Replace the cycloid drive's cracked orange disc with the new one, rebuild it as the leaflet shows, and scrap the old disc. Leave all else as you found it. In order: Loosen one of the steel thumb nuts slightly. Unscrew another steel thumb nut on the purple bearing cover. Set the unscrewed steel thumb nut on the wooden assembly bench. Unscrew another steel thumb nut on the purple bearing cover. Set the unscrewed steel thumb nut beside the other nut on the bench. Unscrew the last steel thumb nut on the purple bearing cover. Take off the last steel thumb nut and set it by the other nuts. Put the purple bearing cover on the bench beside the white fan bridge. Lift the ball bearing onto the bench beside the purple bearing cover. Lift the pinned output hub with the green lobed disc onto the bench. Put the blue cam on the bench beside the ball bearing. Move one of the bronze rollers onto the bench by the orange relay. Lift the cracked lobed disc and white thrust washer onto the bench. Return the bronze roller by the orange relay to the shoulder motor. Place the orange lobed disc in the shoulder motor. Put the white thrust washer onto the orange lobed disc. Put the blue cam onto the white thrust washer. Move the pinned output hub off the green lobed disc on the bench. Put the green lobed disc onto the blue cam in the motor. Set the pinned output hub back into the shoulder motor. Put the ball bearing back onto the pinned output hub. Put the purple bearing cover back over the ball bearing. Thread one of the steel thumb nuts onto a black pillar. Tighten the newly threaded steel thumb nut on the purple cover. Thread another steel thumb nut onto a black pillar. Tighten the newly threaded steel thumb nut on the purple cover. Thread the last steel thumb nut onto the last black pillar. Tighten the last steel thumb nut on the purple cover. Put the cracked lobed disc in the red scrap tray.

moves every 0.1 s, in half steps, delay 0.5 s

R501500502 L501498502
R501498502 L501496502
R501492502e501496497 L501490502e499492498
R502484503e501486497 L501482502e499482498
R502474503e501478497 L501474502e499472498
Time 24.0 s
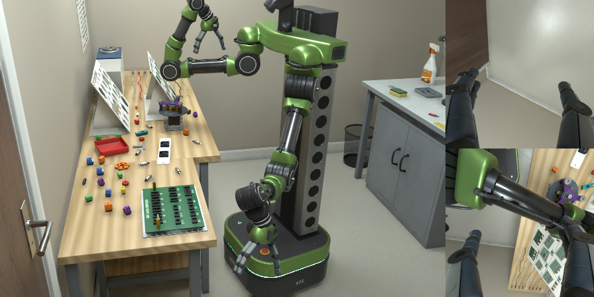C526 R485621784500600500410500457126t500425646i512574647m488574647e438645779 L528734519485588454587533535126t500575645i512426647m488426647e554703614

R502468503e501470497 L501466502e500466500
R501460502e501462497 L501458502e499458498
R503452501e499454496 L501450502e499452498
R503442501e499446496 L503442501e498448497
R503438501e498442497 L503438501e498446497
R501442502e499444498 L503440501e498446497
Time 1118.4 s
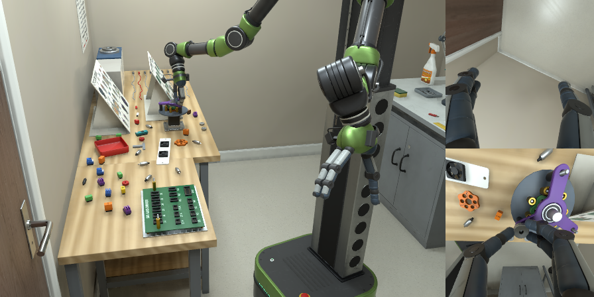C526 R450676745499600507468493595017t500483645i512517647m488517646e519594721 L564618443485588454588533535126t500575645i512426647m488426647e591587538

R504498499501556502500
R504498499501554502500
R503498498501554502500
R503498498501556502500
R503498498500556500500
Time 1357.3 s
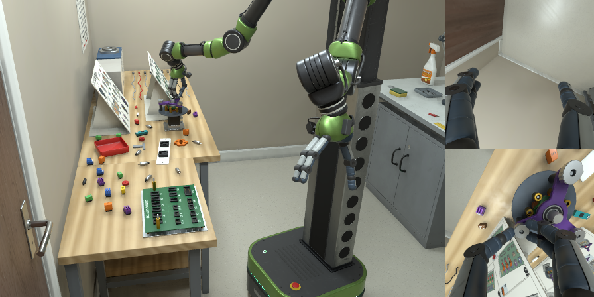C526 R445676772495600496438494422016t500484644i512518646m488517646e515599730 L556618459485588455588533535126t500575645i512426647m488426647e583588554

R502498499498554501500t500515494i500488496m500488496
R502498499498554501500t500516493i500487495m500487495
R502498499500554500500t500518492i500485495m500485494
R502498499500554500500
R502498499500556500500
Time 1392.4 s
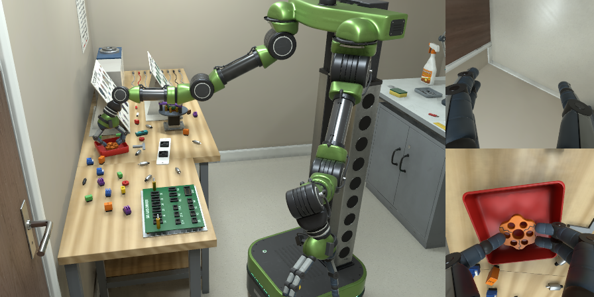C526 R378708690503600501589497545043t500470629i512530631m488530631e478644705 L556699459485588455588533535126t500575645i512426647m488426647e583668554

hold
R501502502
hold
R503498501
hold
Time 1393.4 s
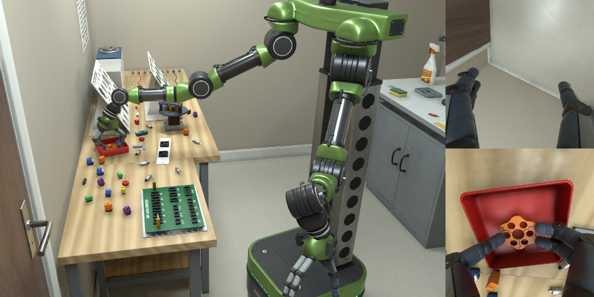C526 R377710689503600501589497545043t500470629i512530631m488530631e477642705 L556699459485588455588533535126t500575645i512426647m488426647e583668554

Rt500498500i500502500m500502500
Rt500497501i500503501m500503501
Rt500497501
Ri500501500m500501500
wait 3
R504496502 L501496502
R504490502e496484498 L501490502e497490499
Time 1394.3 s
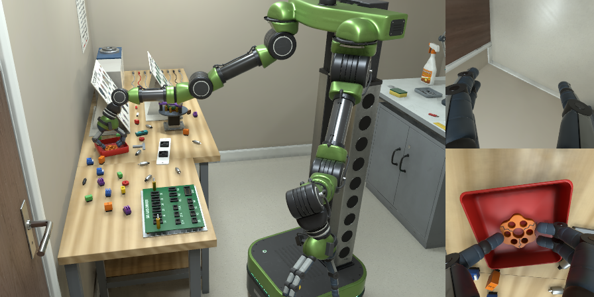C526 R377710689503600501589497545049t500467630i512532632m488532631e477642705 L556699459485588455588533535126t500575645i512426647m488426647e583668554

R504480502e496474498 L501480502e497480499
R504468502e494462499 L501470502e497468499
R504460502e496452498 L501460502e499458498
R504450502e496444498 L501450502e498450497
R504442502e496442498 L501440502e498446497
R503434501e497444499 L501436502e497444495
R504438502e497446499 L501438502e497446495
R504444502e496444498 L501444502e498448497
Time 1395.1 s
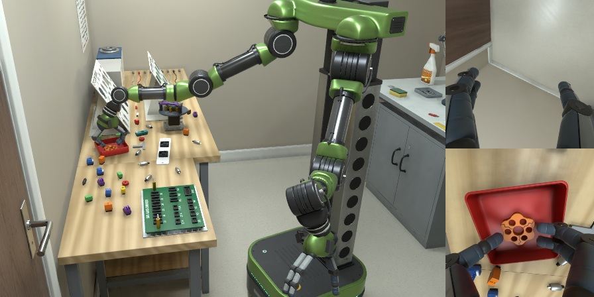C526 R377707689503600501589497545049t500467630i512532631m488532631e477640705 L556696459485588455588533535126t500575645i512426647m488426647e583665554

R504450502e496442498 L501450502e499448498
R503450501e496440498 L503450501e499448498
R503448501e496442498 L504448502e499448498
R506448501e496444498 L502450503e499448498
R504448502e496442498 L501448502e497446499
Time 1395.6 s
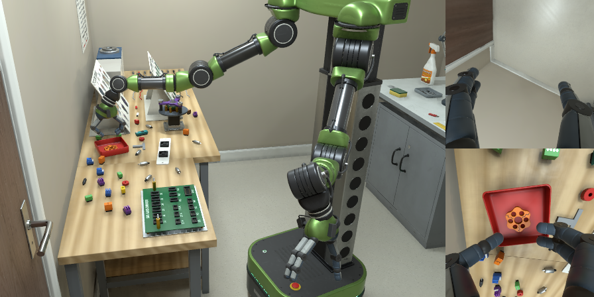C526 R377694689503600501589497545049t500467630i512532631m488532631e477629705 L556683459485588455588533535126t500575645i512426647m488426647e583654554

R504446502e496442498 L501446502e496446498
R504448502e496442498 L501446502e498448497
R504450502e496442498 L501450502e497448499
R504448502e496440498 L501448502e497448499
R504446502e496440498 L501446502e496446498
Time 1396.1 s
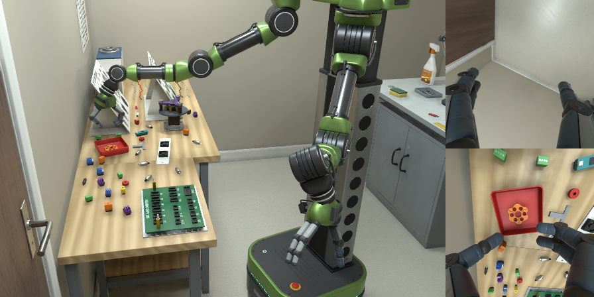C526 R377683689503600501589497545049t500467630i512532631m488532631e478618705 L556672459485588455588533535126t500575645i512426647m488426647e583643554

R504444502e496440498 L502444503e498446497
R504446502e496440498 L501446502e498446497
R504446502e496440498 L501448502e498446497
R503448501e496440498 L501450502e497446499
R503448501e496440498 L501448502e499446498
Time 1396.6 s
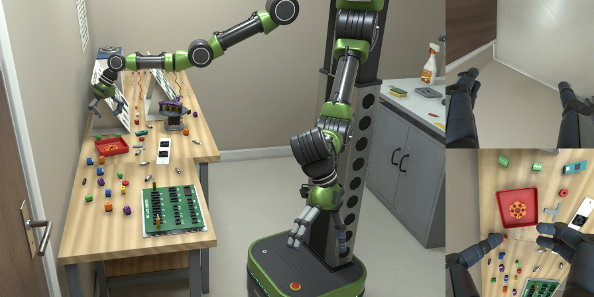C526 R377672689503600501589497545049t500467630i512532631m488532631e478607705 L556661459485588455588533535126t500575645i512426647m488426647e583632554

R504450502e496440498 L504450502e499448498
R504448502e496440498 L504448502e499448498
R504448502e496440498 L504448502e497448499
R504448502e496442498 L501448502e496446498
R504450502e496440498 L501450502e496448498
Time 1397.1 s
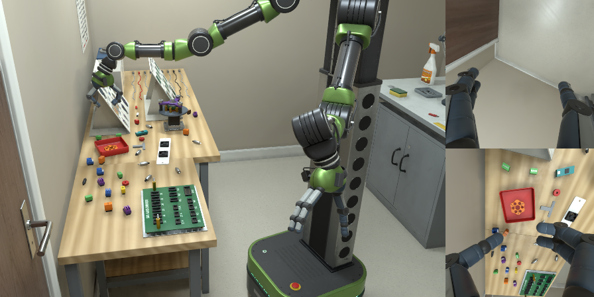C526 R377660689503600501589497545049t500467630i512532631m488532631e478595705 L556649459485588455588533535126t500575645i512426647m488426647e583620554

R504456502e494440499 L501456502e497448499
R506466501e493442497 L501466502e498456501
R506476501e493458497 L502478503e498470501
hold
hold
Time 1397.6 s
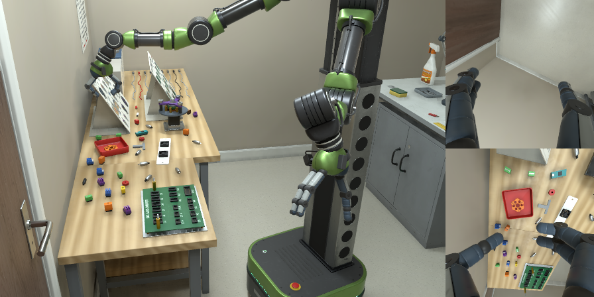C526 R377649689503600501589497545049t500467630i512532631m488532631e478584705 L556638459485588455588533535126t500575645i512426647m488426647e583609554

hold
R507496503t500495507i500505507m500505507
R513498505t500489515i500513515m500513515
R521500510t500483514i500519514m500520514
R531500513t500477508i500520507m500520507
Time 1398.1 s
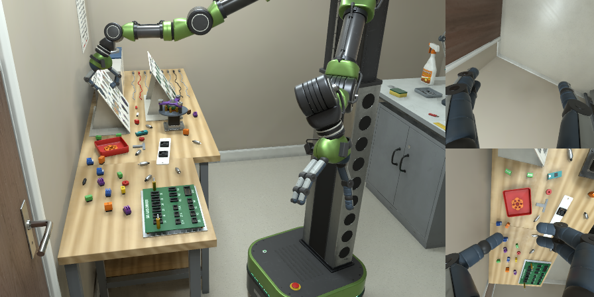C526 R377642689503600501589497545049t500467630i512532631m488532631e477575705 L556631459485588455588533535126t500575645i512426647m488426647e583601554

R540498516t500473502i500523502m500523502
R550500519t500480501i500518501m500517501 L501498502
R561500521t500485500i500515500m500515500
R570498524
R578496529
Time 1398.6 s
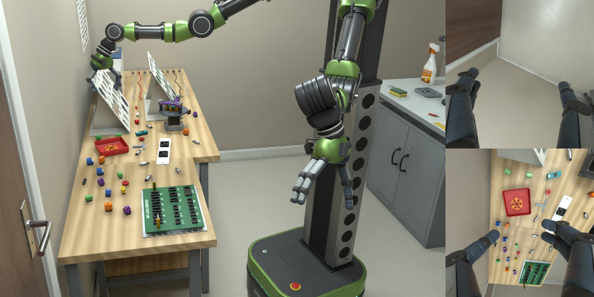C526 R379643690503600501589497545073t500455643i512546645m488546644e479578705 L556631459485588455588533535126t500575645i512426647m488426647e583601554

R582496531
R584496530
R585498528
R585498528
R584500527
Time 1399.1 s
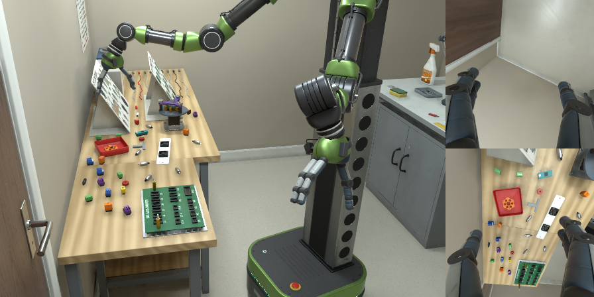C526 R390643693502600501589497545126t500425646i512573647m488573647e491594707 L556631459485588455588533535126t500575645i512426647m488426647e583601554

R579500526
R574500526
R566498525
R556498522
R546498517
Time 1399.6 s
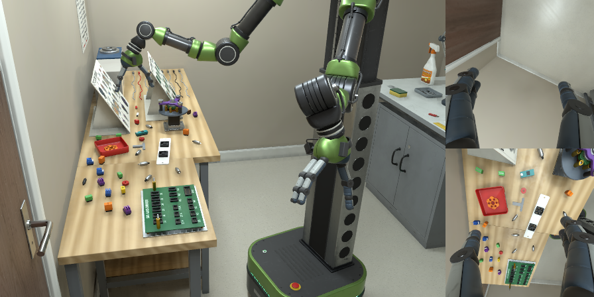C526 R408642700502600501589498545126t500424646i512574647m488574647e507608710 L556631459485588455588533535126t500575645i512426647m488426647e583601554

R539498514
R528500512
R520500508
hold
hold
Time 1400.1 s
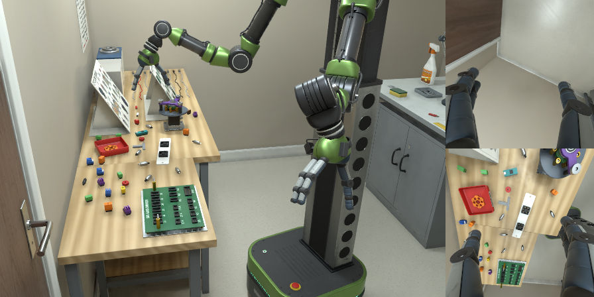C526 R424642705502600501589497545126t500424646i512574647m488574647e520616712 L556631459485588455588533535126t500575645i512426647m488426647e583601554

R502500503
hold
hold
hold
hold
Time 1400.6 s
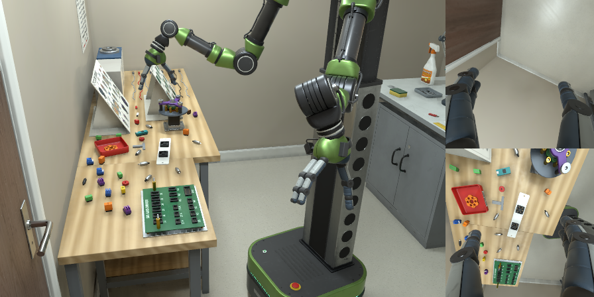C526 R430642707503600501589497545126t500424646i512574647m488574647e525618713 L556631459485588455588533535126t500575645i512426647m488426647e583601554

R501500502
hold
hold
hold
hold
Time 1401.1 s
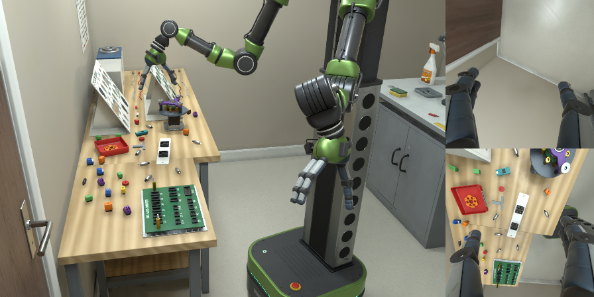C526 R430642707503600501589497545126t500424646i512574647m488574647e525618713 L556631459485588455588533535126t500575645i512426647m488426647e583601554

hold
hold
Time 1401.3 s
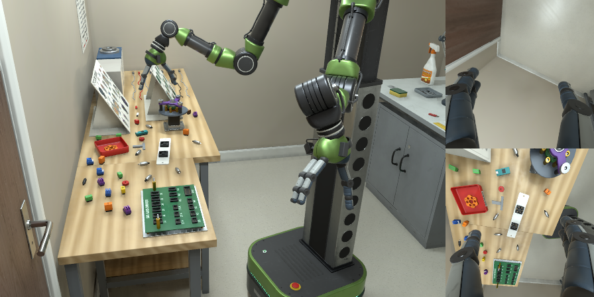C526 R430642707503600501589497545126t500424646i512574647m488574647e525618713 L556631459485588455588533535126t500575645i512426647m488426647e583601554

hold
hold
hold
hold
hold
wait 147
done
